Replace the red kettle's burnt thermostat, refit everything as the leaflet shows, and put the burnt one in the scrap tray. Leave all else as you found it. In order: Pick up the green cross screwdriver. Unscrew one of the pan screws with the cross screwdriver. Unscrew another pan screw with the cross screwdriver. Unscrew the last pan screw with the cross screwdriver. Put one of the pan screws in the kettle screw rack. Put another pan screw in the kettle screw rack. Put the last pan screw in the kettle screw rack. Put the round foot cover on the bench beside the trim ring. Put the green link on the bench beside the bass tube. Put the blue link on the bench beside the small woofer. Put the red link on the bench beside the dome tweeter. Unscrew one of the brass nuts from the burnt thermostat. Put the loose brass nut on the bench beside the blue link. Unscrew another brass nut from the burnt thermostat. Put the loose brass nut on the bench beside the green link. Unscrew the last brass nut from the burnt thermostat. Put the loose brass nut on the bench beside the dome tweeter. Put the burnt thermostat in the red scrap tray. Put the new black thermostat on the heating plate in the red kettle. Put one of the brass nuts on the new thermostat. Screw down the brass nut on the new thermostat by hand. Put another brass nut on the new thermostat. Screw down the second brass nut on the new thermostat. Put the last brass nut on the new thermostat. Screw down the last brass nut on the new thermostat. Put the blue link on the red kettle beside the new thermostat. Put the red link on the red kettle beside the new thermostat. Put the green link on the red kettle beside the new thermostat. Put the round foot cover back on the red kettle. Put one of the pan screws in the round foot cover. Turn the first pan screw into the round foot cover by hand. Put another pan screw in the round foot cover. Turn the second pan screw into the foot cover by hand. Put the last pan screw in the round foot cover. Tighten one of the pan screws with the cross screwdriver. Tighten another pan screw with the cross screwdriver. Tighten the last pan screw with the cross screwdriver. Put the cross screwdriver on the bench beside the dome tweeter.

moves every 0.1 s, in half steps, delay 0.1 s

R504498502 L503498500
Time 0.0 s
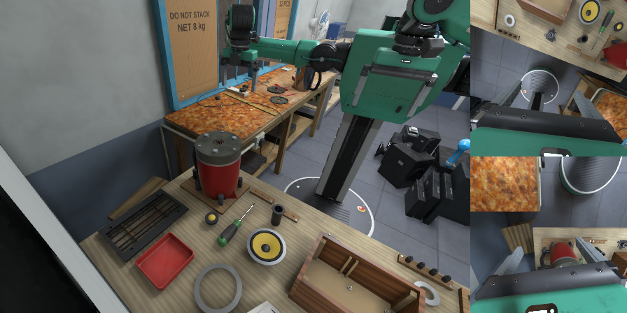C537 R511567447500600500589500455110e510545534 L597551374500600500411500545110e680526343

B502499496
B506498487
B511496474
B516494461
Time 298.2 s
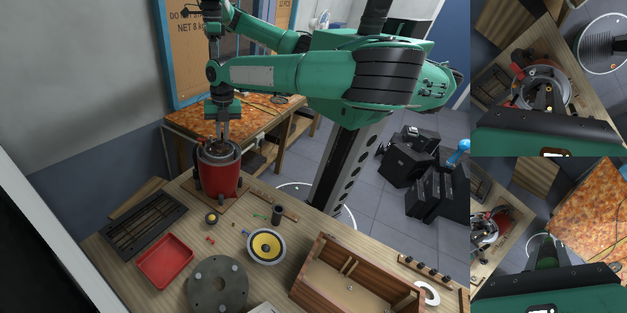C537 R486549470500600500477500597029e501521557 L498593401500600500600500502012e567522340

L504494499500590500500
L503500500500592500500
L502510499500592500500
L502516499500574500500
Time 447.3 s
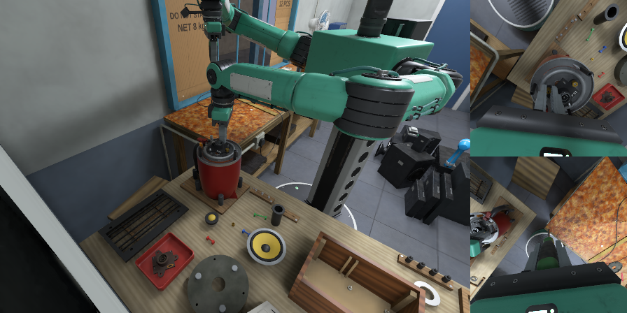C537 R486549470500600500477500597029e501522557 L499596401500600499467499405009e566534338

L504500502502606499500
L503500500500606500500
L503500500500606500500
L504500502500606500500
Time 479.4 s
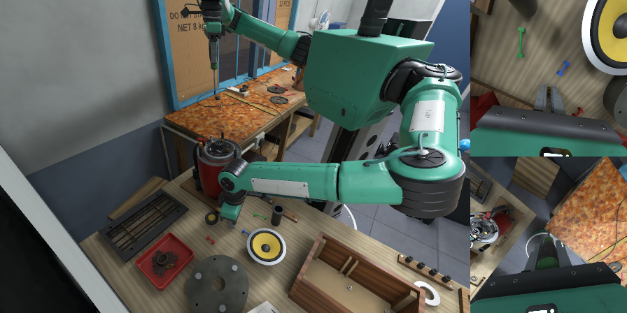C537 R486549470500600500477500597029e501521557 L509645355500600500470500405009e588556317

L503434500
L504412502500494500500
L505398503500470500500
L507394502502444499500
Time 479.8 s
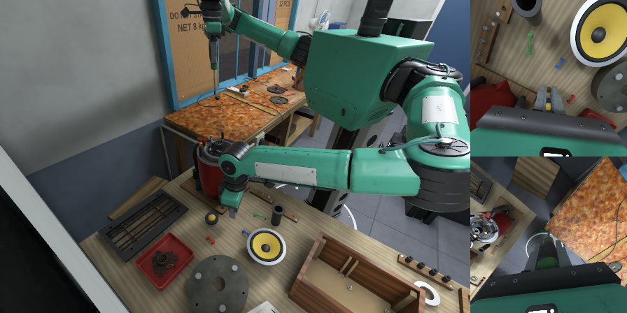C537 R486549470500600500477500597029e501521557 L509627355499600499480499402009e591548315

L504396502502432499500e507448497
L503394500500428500500e503446500
L503392500500428500500e504448502
L502392503500428500500e504448505
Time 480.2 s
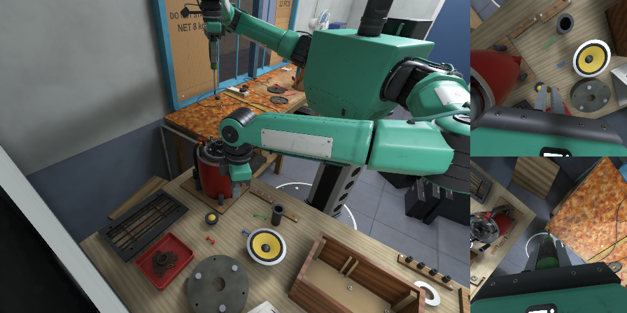C537 R486549470500600500477500597029e501521557 L510604355499600500532500405009e593536314

L492398516502428499500e487452516
L478408533502430499500e468456528
L463442560500428500500e447466542
L451474583500428500500e431478555
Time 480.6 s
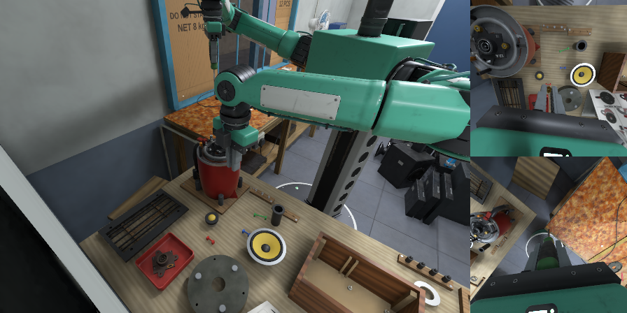C537 R486549470500600501477499597029e501521557 L505586363500600500577500436009e588526319

L447492591500430500500
L449496590500430500500
L455500585500428500500
L462504574500428503500
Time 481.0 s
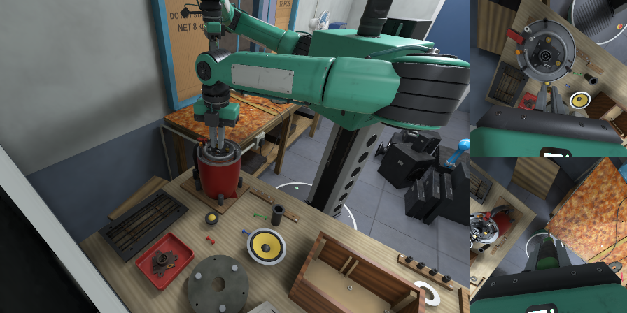C537 R485550470500600500477500597029e501521557 L493585382501600500599499485009e573523333

L475518546500428503500
L489532519501428502500
L498534504501430502500
L502526499500434500500
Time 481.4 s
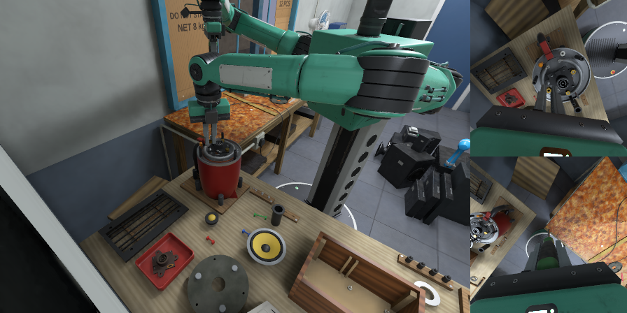C537 R486549470500600500477500597029e501521557 L489591389500600500592500539009e568524339

L503512500500458500500
hold
hold
hold
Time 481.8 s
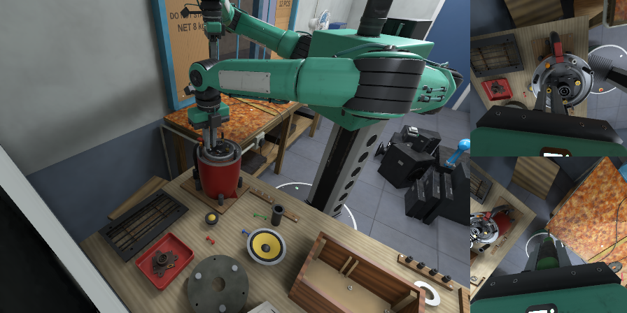C537 R486549470500600500477500597029e501521557 L489593389500600500584500555009e567524339

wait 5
L504500499
L503502500
L501506502
L501508502
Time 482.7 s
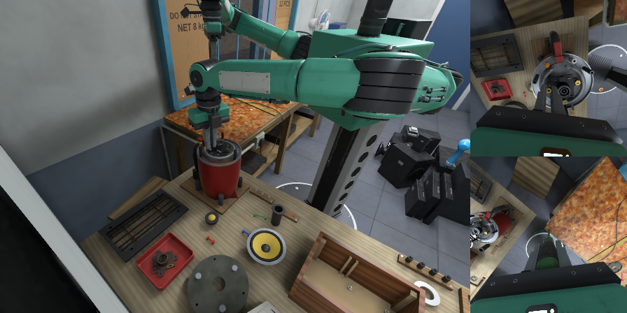C537 R486549470500600500477500597029e501521557 L489594389500600500584500555009e567525339

L502510499
L502508499
L503508500
L501504502
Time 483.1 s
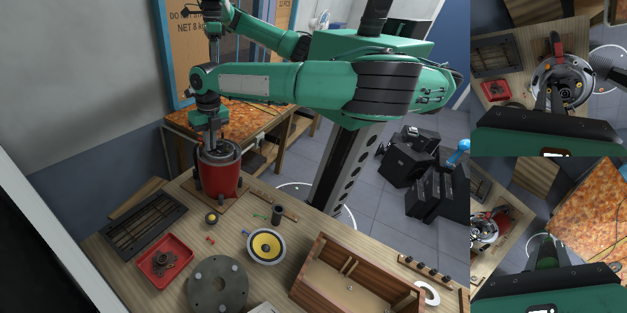C537 R486549470500600500477500597029e501521557 L489596389500600500584500555010e567526339

L502498499
hold
hold
hold
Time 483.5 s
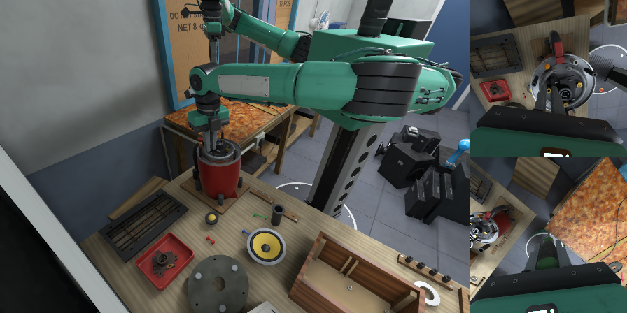C537 R486549470500600500477500597029e501521557 L489596389500600500584500555009e567526339

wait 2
L501498502501544502500
L501500502501588502500
L501500502500602500500
L501500502500602500500
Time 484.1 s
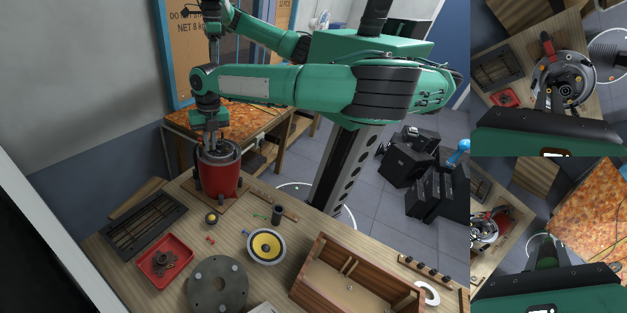C537 R486549470500600500477500597029e501521557 L489596389500600500599500516009e567528339

L501500502500604500500
L500500500500604500500
L500500500500606500500
L501500502501604502500
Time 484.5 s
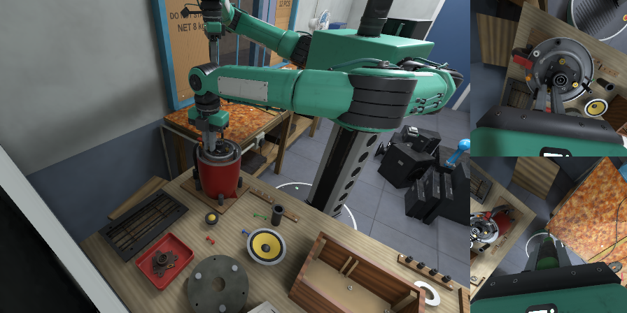C537 R486549470500600500477500597029e501521557 L489596389500600500581500441009e566531338

L503500500501604502500
L503500500500604500500
L503498500500604500500
L501498502501602502500e497504502
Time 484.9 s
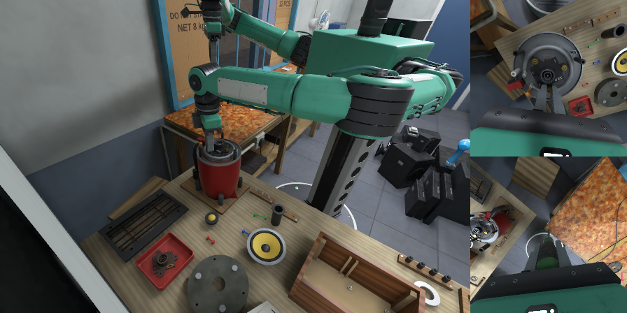C537 R486549470500600500477500597029e501521557 L489596389500600500515500401009e566533338

L501498502501604502500
L503498500501604502500
L503498500500604500500
L503498500500602500500
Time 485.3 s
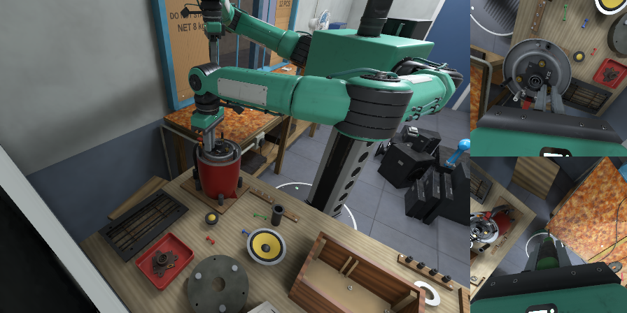C537 R486549470500600500477500597029e501521557 L489596389500600500440500420009e566535338

L503500500500602500500
L504500499500604500500
L504498499500604500500
L504498499500604500500
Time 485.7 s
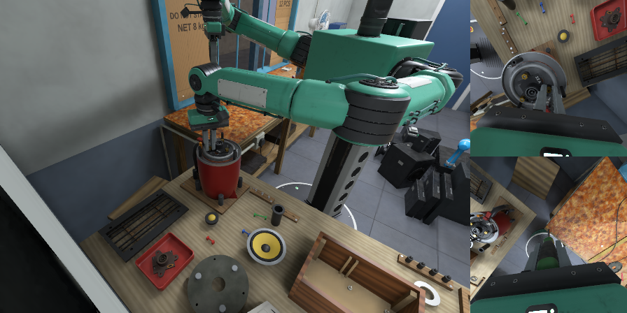C537 R486549470500600500477500597029e501521557 L489596389500600500401500486009e566536337

L504498499500602500500
L504498499500604500500
L504498499500604500500
L504498499500604500500
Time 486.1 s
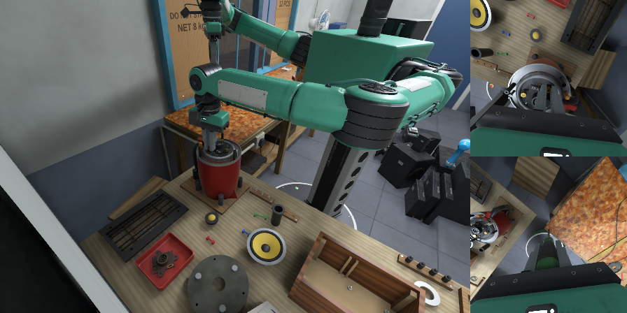C537 R486549470500600500477500597029e501521557 L489596389500600500420500560009e567538337

L504498499500602500500e497504502
L506498501500596500500
L504498502500560500500
L503500500500522500500
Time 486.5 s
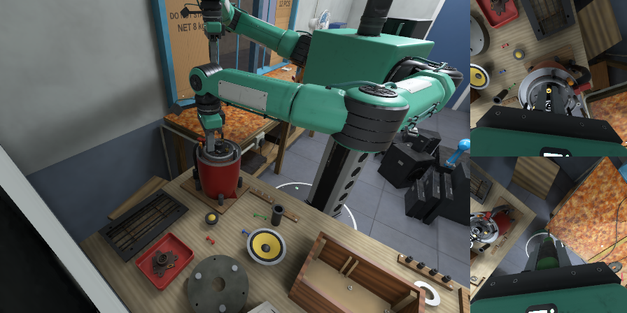C537 R486549470500600500477500597029e501521557 L489596389499600500480500598009e567539337

hold
hold
L504498502500500500515
L504498502500500500503
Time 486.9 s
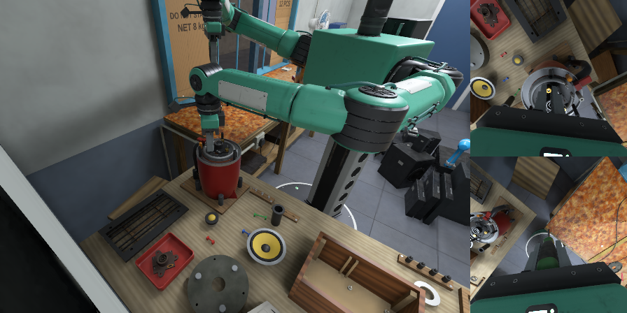C537 R486549470500600500477500597029e501521557 L489596389500600500483500599011e566539337

L503498500
L502490499
L499480498500492500500
L499476498501456502500
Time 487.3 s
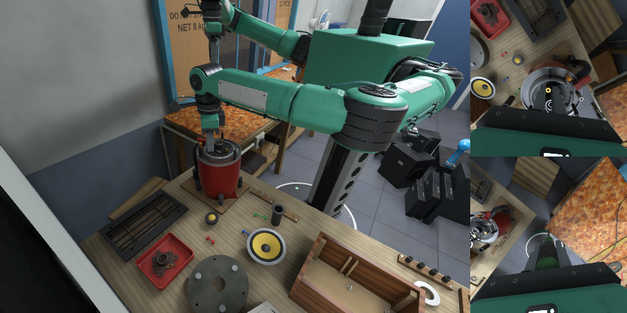C537 R486550470500600500477500597029e501521557 L489595389500600500483500599012e566538337

L502482499501420502500
L503488498500404500503
L503494498500400500500e498492504
L504498499500398500500
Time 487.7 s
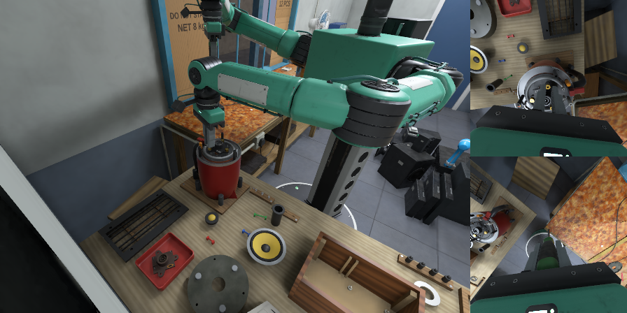C537 R486549470500600500477500597029e501521557 L489592389500600500431500572015e566536337

L504498499500400500500
L504498499501400502500
L503498500501400502500e500490503
L503498500500400500500
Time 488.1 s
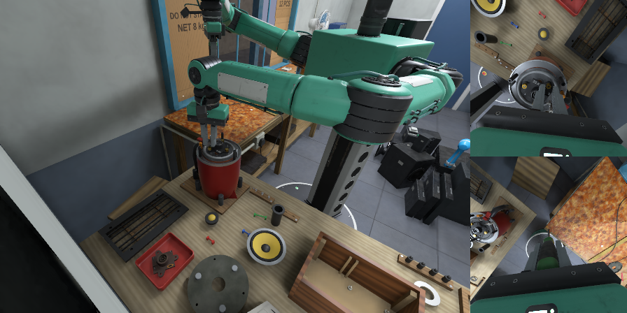C537 R486549470500600500477500597029e501521557 L489592389500600500400500504015e567534337

L503496500500400500500
L504498499500400500500
L503498498501400502500
L503498498501400502500
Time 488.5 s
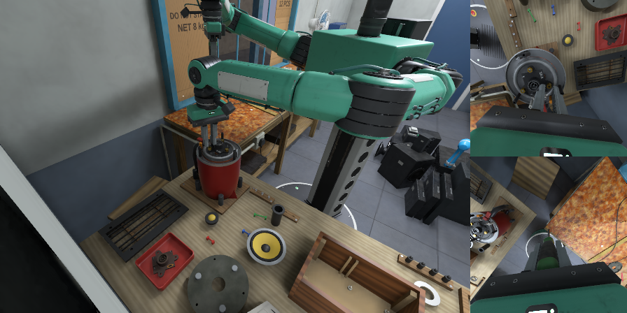C537 R486549470500600500477500597029e501521557 L489592389500600500425500434015e567532338

L504498499500400500500
L503498500500400500500
L503498500500400500500
L504506499500400500500e497492505
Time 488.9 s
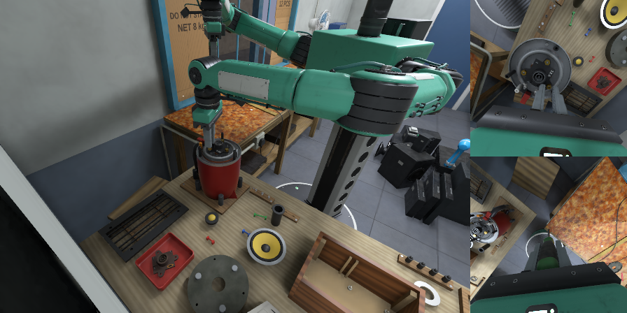C537 R486549470500600500477500597029e501521557 L489591389500600500491500400015e567531338

L504514499500402500500
L503516500500400500500
L502514499500400500500
L502508499501400502500
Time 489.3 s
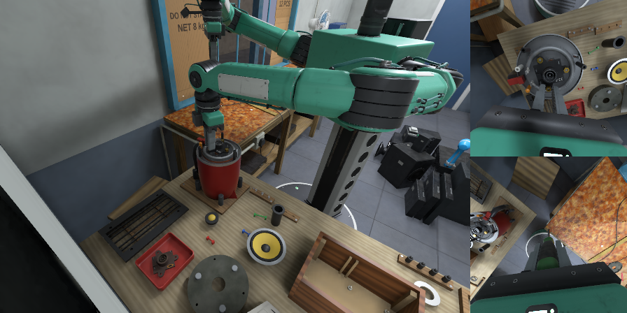C537 R486549470500600500477500597029e501521557 L489595389500600500562500422015e567530338

L504502499501406502500
L504498499500442500500
L502496499500480500485
hold
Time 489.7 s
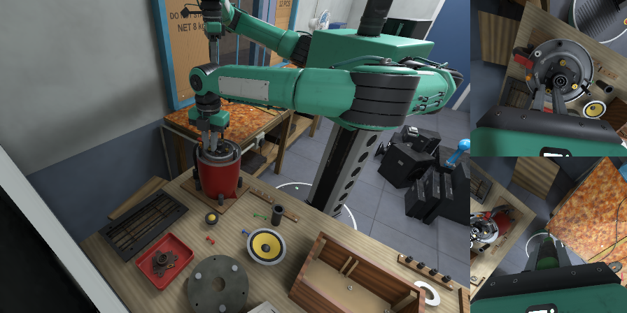C537 R486549470500600500477500597029e501521557 L489595389500600500594500466012e567529338

L503498500
hold
L503498500500508500500
L503498500500542500500
